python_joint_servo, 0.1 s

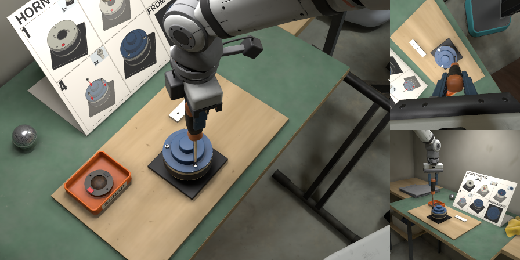R joints -33 21 112 0 48 -50, 458 259 254, 0 0 -100, -99 12 0, 29. Torso joints 587. Camera 0 494 1014, 48 -24 -84, -45 -89 1
arm.servo_j([-0.576, 0.359, 1.949, 0.005, 0.836, -0.881])
arm.gripper.move(0.029)
torso.move(0.587)

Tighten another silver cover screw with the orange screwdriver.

arm.servo_j([-0.579, 0.357, 1.954, 0.001, 0.831, -1.421])
arm.gripper.move(0.000)
